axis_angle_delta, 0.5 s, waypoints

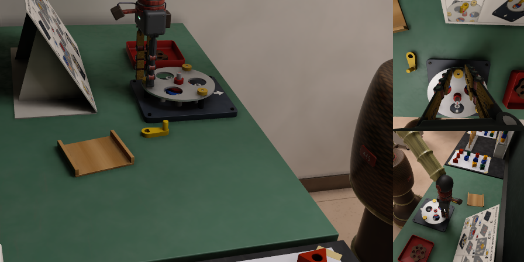R 686 -298 78, 0 0 -100, 4 -100 0, 34. Camera 1029 952 693, -31 -80 -51, -95 31 9

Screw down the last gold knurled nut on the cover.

position: 0.0 0.0 0.1; rotation: 0.00 0.00 1.00 63.7
